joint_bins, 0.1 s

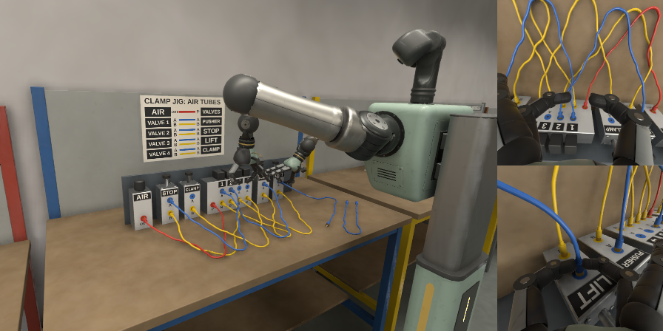R joints 91 23 -105 80 -42 12 64, 640 29 96, 15 55 -82, 0 83 56, 6, tips 0 -14 127, 23 103 129, 0 9 130, -23 102 129. L joints 128 63 -124 116 -80 11 50, 475 360 191, 9 0 -100, 0 100 0, 24, tips 0 22 129, 23 -103 129, 0 -20 131, -23 -102 130. Torso joints 761. Base. Camera -400 934 527, 80 -55 -25, -55 -83 4

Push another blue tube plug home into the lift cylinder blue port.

128 128 128 129 128 128 128 0 128 123 132 128 128 128 128 135 135 128 128 128 128 128 128 128 128 128 128 48 128 128 128 128 128 128 128 128 128 128 128 128 128 128 128 128
